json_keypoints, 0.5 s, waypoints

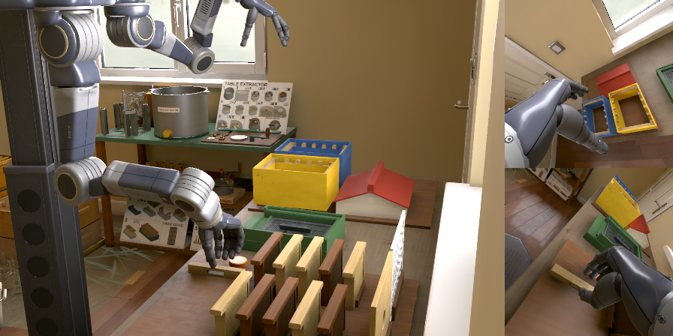R 358 -209 53, 2 7 -100, 25 97 7, 25, tips 15 27 124, 21 67 126, 4 67 126, -13 67 122, -27 69 109. L 431 331 472, 0 0 -100, -100 0 0, 96, tips 15 12 123, 21 -106 124, 4 -106 125, -13 -107 122, -28 -104 102. Base. Camera 558 -1379 605, -9 95 -28, 100 9 -2
{"right": {"points": [355.8, -217.2, 172.5, 352.9, -230.5, 51.2, 364.0, -187.3, 54.4], "thumb": [14.7, 27.2, 123.8], "index": [20.7, 67.2, 125.8], "middle": [3.9, 66.6, 125.6], "ring": [-12.7, 67.3, 121.8], "little": [-27.4, 69.4, 109.1]}, "left": {"points": [431.5, 331.1, 592.1, 373.1, 330.8, 472.3, 489.1, 330.8, 471.9], "thumb": [15.0, 12.0, 123.1], "index": [21.1, -105.7, 124.2], "middle": [4.0, -106.2, 125.3], "ring": [-12.5, -106.9, 121.5], "little": [-28.1, -104.4, 102.2]}, "base": [0.0, 0.0, 0.000]}

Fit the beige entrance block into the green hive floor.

{"right": {"points": [354.8, -216.2, 146.8, 350.7, -229.4, 25.5, 361.6, -186.6, 28.6], "thumb": [14.8, 27.1, 123.9], "index": [20.7, 67.1, 125.8], "middle": [3.9, 66.7, 125.5], "ring": [-12.7, 67.2, 121.8], "little": [-27.3, 69.7, 109.1]}, "left": {"points": [431.4, 331.0, 592.1, 373.1, 330.9, 472.2, 489.1, 330.9, 471.9]}, "base": [0.1, 0.1, 0.000]}
